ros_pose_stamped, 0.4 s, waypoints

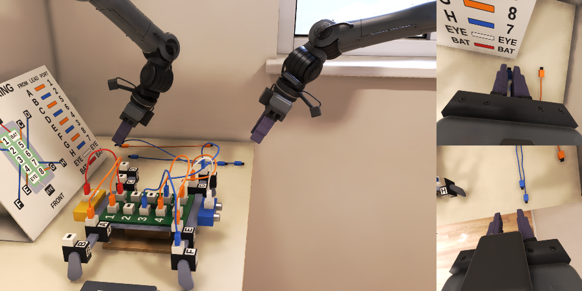R 386 56 114, 0 50 -87, 100 0 0, 32. L 430 439 70, -1 56 -83, 100 2 0, 13. Base. Camera -631 37 504, 92 11 -38, 12 -99 0
right_pose: {position: {x: 0.3862, y: 0.0556, z: 0.1139}, orientation: {x: -0.684, y: -0.683, z: -0.183, w: 0.182}}
right_gripper: {position: 0.0319}
left_pose: {position: {x: 0.4300, y: 0.4394, z: 0.0698}, orientation: {x: -0.672, y: -0.682, z: -0.202, w: 0.208}}
left_gripper: {position: 0.0129}
base: {forward: 0.0000, left: 0.0000, turn_left: 0.000}

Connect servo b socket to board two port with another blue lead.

right_pose: {position: {x: 0.3860, y: 0.0555, z: 0.1138}, orientation: {x: -0.684, y: -0.683, z: -0.183, w: 0.182}}
left_pose: {position: {x: 0.4286, y: 0.4343, z: 0.0794}, orientation: {x: -0.687, y: -0.695, z: -0.147, w: 0.151}}
left_gripper: {position: 0.0000}
base: {forward: -0.0002, left: 0.0000, turn_left: 0.000}
